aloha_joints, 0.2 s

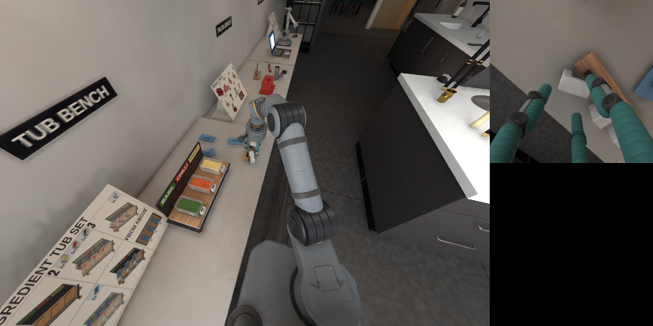R joints -22 -10 50 74 -15 59 13, 616 319 94, 8 6 -99, -6 100 5, 58. Torso joints 792. Base. Camera 12 190 779, 59 18 -79, 29 -96 0
[-0.383, -0.180, 0.868, 1.291, -0.270, 1.028, 0.232, 0.45, 0.792, 0.000, 0.000, 0.000]

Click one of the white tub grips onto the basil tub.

[-0.387, -0.176, 0.874, 1.313, -0.265, 0.984, 0.293, 0.45, 0.792, 0.000, 0.000, 0.000]
